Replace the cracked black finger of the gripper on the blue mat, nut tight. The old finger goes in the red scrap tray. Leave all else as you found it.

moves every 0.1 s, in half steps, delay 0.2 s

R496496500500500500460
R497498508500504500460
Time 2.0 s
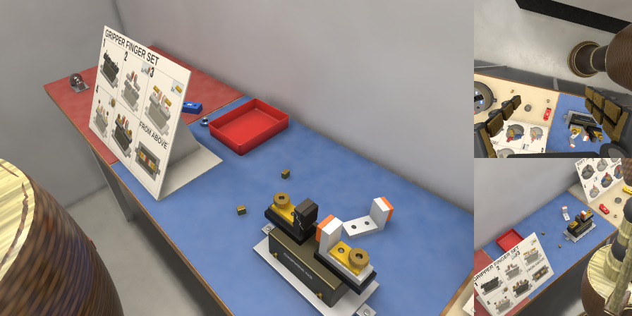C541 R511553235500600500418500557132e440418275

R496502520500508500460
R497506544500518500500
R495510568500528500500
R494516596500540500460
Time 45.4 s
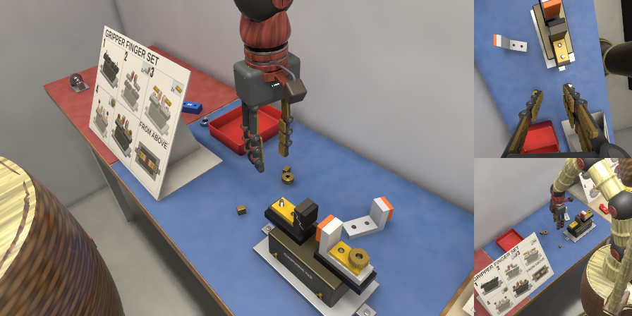C541 R507595364501600501405501468046e458438332

R502496470500598500500
R502496470500600500500
R502496470500600500500
R502496470500598500500
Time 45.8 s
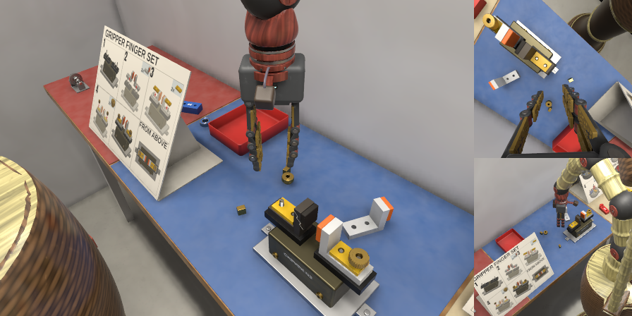C541 R508595358500600500405500533043e458437329

R502498472500598500500
R502496472500598500500
R502496470498598500500
R502494470498598500500
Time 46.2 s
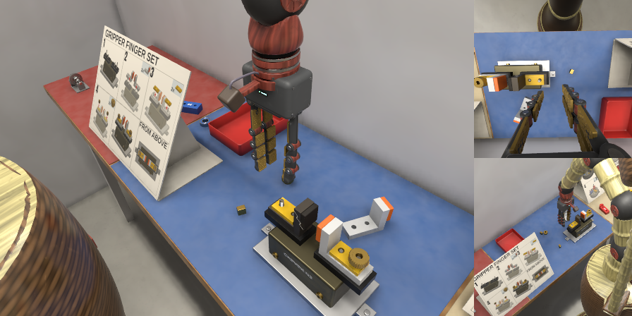C541 R509595352500600501448499586043e459437326

R502496472500600500500
R502496472500598500500
R502496472500594500500
R502496472500588500500
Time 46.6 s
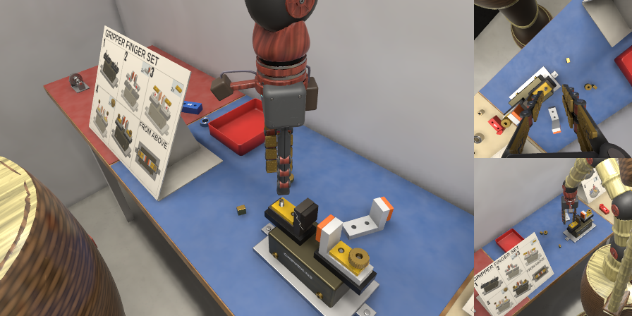C541 R510594347500600500516500599043e460436323

R502498476500576500500
R499502482498560500500
R499504488498538500500
R496506494500522500500
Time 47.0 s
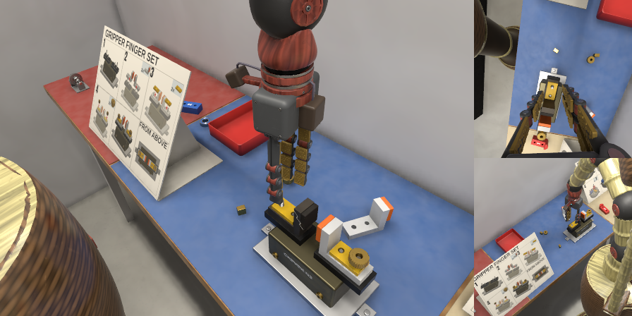C541 R511594341500600501567500574043e460436321

hold
hold
R498496498
hold
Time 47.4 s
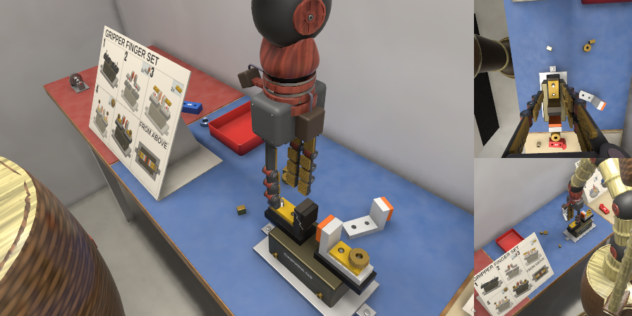C541 R511596340500600500577500563043e461437320

hold
hold
R498508500
R498518500
R498530500
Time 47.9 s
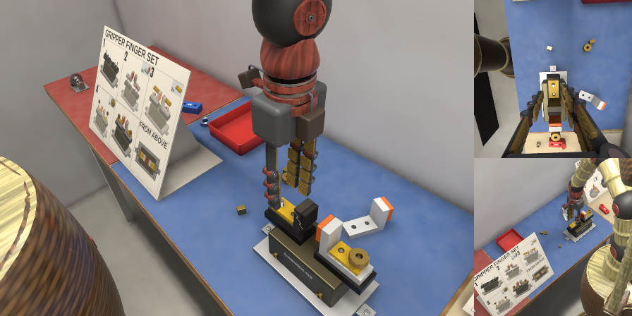C541 R511596340500600500577500564043e462437320

R500532500
R498528498
R496516498
R496506498500500498500
